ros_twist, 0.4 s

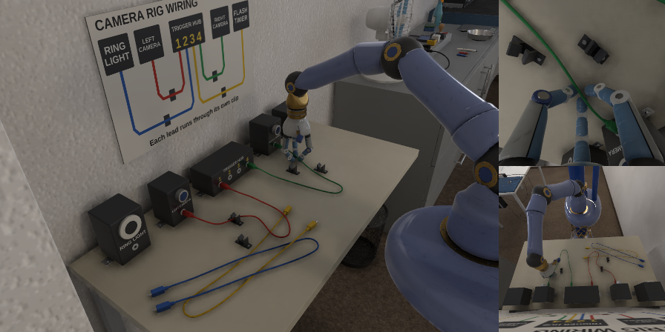R 625 -202 799, 0 0 -100, 99 12 0, 12, tips 0 -14 147, 12 7 146, -12 7 146. Base. Camera 72 730 1456, 53 -66 -54, -80 -60 -5

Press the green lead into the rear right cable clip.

twist: {linear: {x: -0.032, y: 0.018, z: 0.041}, angular: {x: 0.00, y: 0.00, z: -0.12}}
gripper: {position: 0.001}
thumb: {thumb_x: 0.000, thumb_y: 0.009, thumb_z: -0.005}
index: {index_x: -0.011, index_y: -0.007, index_z: -0.006}
middle: {middle_x: 0.010, middle_y: -0.008, middle_z: -0.007}
cmd_vel: {linear: {x: 0.000, y: 0.000}, angular: {z: 0.000}}
